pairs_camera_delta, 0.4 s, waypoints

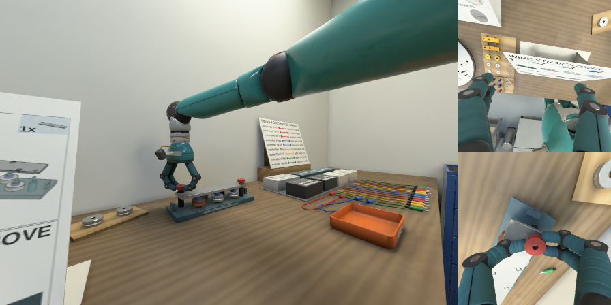R -148 118 470, 0 100 5, -92 -2 39, 20, tips 0 -19 129, 12 18 130, -12 17 130. L -464 -177 1, 0 100 4, 75 -2 66, 126, tips 0 75 145, 12 -74 147, -12 -74 147. Base. Head -41 2. Camera 200, 0 -100 -4

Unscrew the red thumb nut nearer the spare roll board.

R: position x=-1 y=-1 z=+0 rotation rx=-0.7 ry=-56.0 rz=-2.5 grip=-15 thumb thumb_x=+0 thumb_y=+6 thumb_z=-3 index index_x=+0 index_y=-5 index_z=-2 middle middle_x=+0 middle_y=-4 middle_z=-2 | L: position x=+0 y=+0 z=+0 | head pan=+0.1 tilt=+0.0
